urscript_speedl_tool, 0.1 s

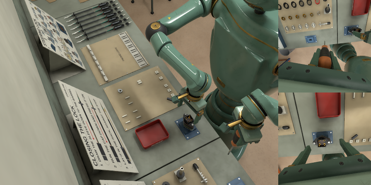R 163 998 575, -9 99 -6, -56 0 83, 95. L 295 838 380, 0 100 0, -12 0 99, 29. Base. Camera 1919, -4 82 57, 100 5 0

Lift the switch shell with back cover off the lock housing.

speedl(in_tool([-0.006, -0.036, 0.013, -0.02, -0.23, 0.33]), a=5) # right
rq_move(34) # right
speedl(in_tool([0.000, 0.000, 0.000, 0.00, 0.00, 0.00]), a=5) # left
rq_move(255) # left
set_base([0.000, 0.000, 0.00])
